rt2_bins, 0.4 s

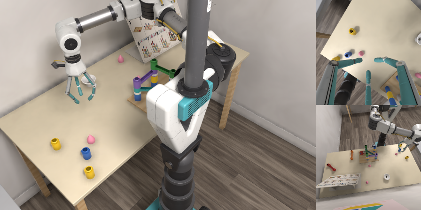R 496 79 991, -1 2 -100, 14 -99 -2, 44, tips 0 -29 200, 24 14 199, -24 14 199. Base. Camera -363 525 1873, 48 -51 -71, -73 -68 0

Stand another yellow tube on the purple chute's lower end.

0 128 127 128 128 128 128 191 128 128 128 128 128 128 128 128 128 128 142 133
